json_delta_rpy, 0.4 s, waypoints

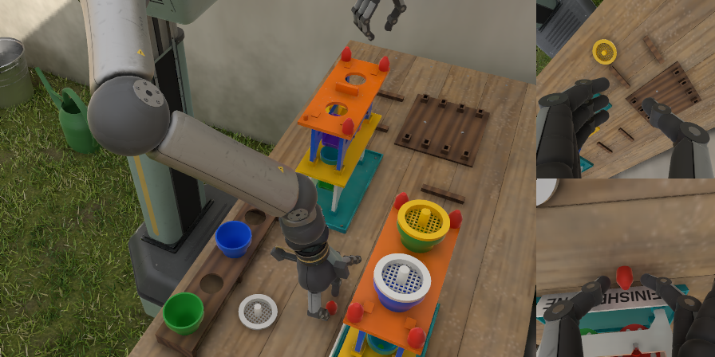R 537 -358 29, 27 4 -96, -1 100 4, 36, tips 0 -28 145, 23 103 129, 0 26 146, -23 103 129. L 400 255 263, 0 0 -100, 70 72 0, 40, tips 0 29 145, 23 -28 147, 0 -28 147, -23 -28 147. Base. Camera 679 -890 943, -31 62 -72, 90 44 -1

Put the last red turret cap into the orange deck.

{"right": {"position": {"x": 2.8, "y": -0.1, "z": -9.4}, "rotation": {"roll": -0.3, "pitch": 0.2, "yaw": 0.5}, "thumb": {"thumb_x": 0.0, "thumb_y": -0.6, "thumb_z": -0.2}, "index": {"index_x": 0.0, "index_y": -0.6, "index_z": 0.1}, "middle": {"middle_x": 0.0, "middle_y": 0.4, "middle_z": 0.1}, "ring": {"ring_x": 0.0, "ring_y": 0.3, "ring_z": -0.2}}, "left": {"position": {"x": -0.5, "y": 0.0, "z": 0.2}, "rotation": {"roll": -0.5, "pitch": 0.3, "yaw": 0.3}, "thumb": {"thumb_x": 0.0, "thumb_y": 0.1, "thumb_z": -0.1}, "index": {"index_x": 0.0, "index_y": 0.4, "index_z": 0.2}, "middle": {"middle_x": 0.0, "middle_y": -0.7, "middle_z": -0.2}, "ring": {"ring_x": 0.0, "ring_y": 0.2, "ring_z": 0.1}}, "base": {"forward": 0.6, "left": 0.0, "turn_left": 0.0}}
